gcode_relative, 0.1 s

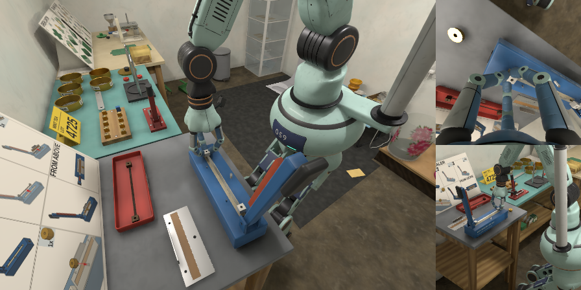R 361 -44 76, 1 5 -100, 19 98 5, 6, tips 0 -7 144, 12 4 145, -12 4 144. Base. Camera 586 342 498, -42 -61 -67, -81 58 -2

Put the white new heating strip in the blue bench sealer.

G91 G1 X0.0 Y0.1 Z-1.4 A0.0 B0.0 C0.0 S18.1
